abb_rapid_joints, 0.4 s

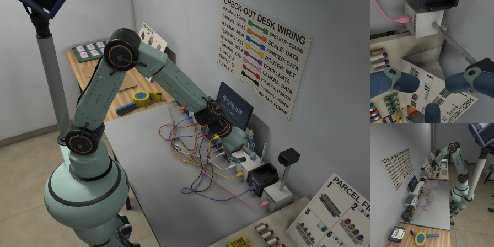R joints 30 20 114 -79 4 77, 515 -319 286, 53 -42 -74, 67 -32 66, 32, tips 0 -24 133, 21 12 132, -21 12 133. Torso joints 322. Base. Camera -78 -919 1112, 36 68 -63, 88 -47 0
MoveAbsJ [29.5,19.5,114.3,-78.8,4.4,77.3], vmax, fine, tool0;
g_MoveTo 32.1;
Set_thumb [0.0,-24.0,132.8];
Set_index [20.9,12.0,132.3];
Set_middle [-20.8,12.2,132.6];
Set_torso [321.8];
Set_base [0.0,0.0,0.0];

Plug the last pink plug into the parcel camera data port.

MoveAbsJ [23.9,10.7,115.1,-58.8,16.3,47.3], vmax, fine, tool0;
Set_index [21.0,12.1,132.2];
Set_middle [-20.8,12.3,132.5];
Set_base [0.1,0.0,0.0];
